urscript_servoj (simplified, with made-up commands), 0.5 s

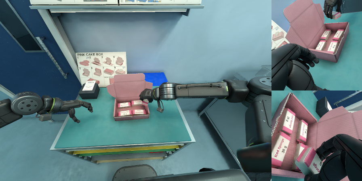R joints 92 52 -109 124 46 -43 23, 481 -103 994, 32 -13 -94, 46 89 3, 31, tips 12 15 105, 18 58 105, 3 58 106, -11 58 102, -23 53 92. L joints 107 87 -115 130 103 -46 1, 379 228 1040, -20 -23 -95, -76 65 0, 58, tips 12 -4 104, 18 -74 105, 4 -75 105, -10 -75 102, -23 -76 91. Torso joints 782. Base. Head -5 46. Camera 134 -7 1453, 69 -6 -72, -9 -100 0
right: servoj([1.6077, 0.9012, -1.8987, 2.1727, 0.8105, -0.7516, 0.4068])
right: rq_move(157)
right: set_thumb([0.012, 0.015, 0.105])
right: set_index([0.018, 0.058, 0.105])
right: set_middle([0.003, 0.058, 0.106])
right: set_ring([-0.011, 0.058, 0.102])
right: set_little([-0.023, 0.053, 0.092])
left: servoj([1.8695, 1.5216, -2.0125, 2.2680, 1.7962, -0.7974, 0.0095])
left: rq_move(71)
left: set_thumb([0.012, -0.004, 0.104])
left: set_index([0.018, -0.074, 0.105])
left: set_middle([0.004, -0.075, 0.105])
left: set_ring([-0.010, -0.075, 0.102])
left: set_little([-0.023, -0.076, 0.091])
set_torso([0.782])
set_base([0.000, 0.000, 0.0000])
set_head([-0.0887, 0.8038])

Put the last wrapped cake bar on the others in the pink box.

right: servoj([1.4116, 0.5478, -1.8600, 1.9695, 0.5432, -0.8626, 0.6965])
right: rq_move(204)
right: set_thumb([0.011, 0.032, 0.101])
right: set_index([0.017, 0.050, 0.104])
right: set_middle([0.004, 0.052, 0.104])
right: set_ring([-0.011, 0.056, 0.102])
left: servoj([1.8730, 1.5249, -2.0096, 2.2731, 1.7962, -0.8013, 0.0138])
left: set_index([0.018, -0.075, 0.105])
left: set_middle([0.003, -0.075, 0.105])
left: set_little([-0.023, -0.076, 0.092])
set_torso([0.781])
set_base([0.000, 0.000, 0.0001])
set_head([-0.0917, 0.8029])
